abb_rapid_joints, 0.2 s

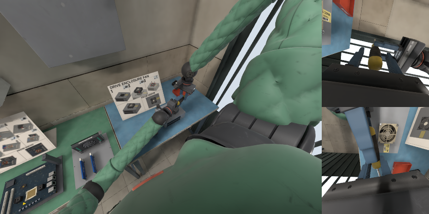R joints -20 132 -22 137 89 -31 -53, 440 -503 248, 1 0 -100, 98 18 0, 27. L joints 28 1 -75 108 17 -25 100, 433 -467 246, 17 -98 -4, 0 -4 100, 63. Torso joints 882. Base. Head -38 50. Camera 121 -56 776, 50 -39 -77, -62 -79 0
T_ROB_R: MoveAbsJ [-20.2,131.6,-22.0,136.7,88.6,-31.4,-52.9], vmax, fine, tool0;
T_ROB_R: g_MoveTo 26.7;
T_ROB_L: MoveAbsJ [27.8,0.7,-74.8,108.3,17.3,-25.2,100.5], vmax, fine, tool0;
T_ROB_L: g_MoveTo 62.5;
Set_torso [881.9];
Set_base [0.0,0.0,0.0];
Set_head [-38.0,49.9];

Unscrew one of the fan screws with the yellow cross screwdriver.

T_ROB_R: MoveAbsJ [-20.2,131.6,-21.9,136.8,88.6,-31.4,-52.8], vmax, fine, tool0;
T_ROB_R: g_MoveTo 0.0;
T_ROB_L: MoveAbsJ [27.8,0.3,-74.8,107.7,17.3,-25.1,100.4], vmax, fine, tool0;
Set_base [0.1,0.1,0.0];
